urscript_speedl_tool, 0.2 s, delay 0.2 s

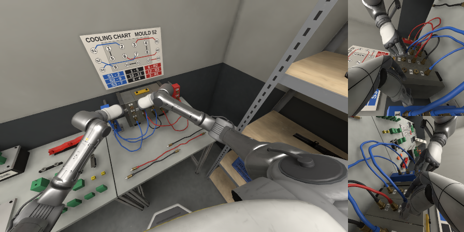R -200 526 569, -31 77 56, -89 -3 -45, 6, tips 17 35 122, 18 67 124, 7 47 78, -11 44 70. L -334 517 499, -28 75 59, -78 19 -60, 11, tips 16 -31 122, 18 -71 124, 7 -47 80, -11 -43 71. Base. Camera 714, 0 73 69, 100 0 0

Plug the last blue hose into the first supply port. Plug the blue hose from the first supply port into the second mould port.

speedl(in_tool([0.004, -0.003, 0.005, 0.00, 0.00, 0.00]), a=5) # right
rq_move(255) # right
set_thumb([0.005, 0.021, 0.000]) # right
set_index([0.005, -0.023, 0.001]) # right
set_middle([0.000, 0.000, 0.000]) # right
set_ring([0.000, 0.000, 0.000]) # right
speedl(in_tool([0.000, 0.000, 0.000, 0.00, 0.00, 0.00]), a=5) # left
rq_move(227) # left
set_thumb([0.000, 0.000, 0.000]) # left
set_index([0.000, 0.000, 0.000]) # left
set_middle([0.000, 0.000, 0.000]) # left
set_ring([0.000, 0.000, 0.000]) # left
set_base([0.000, 0.000, 0.00])
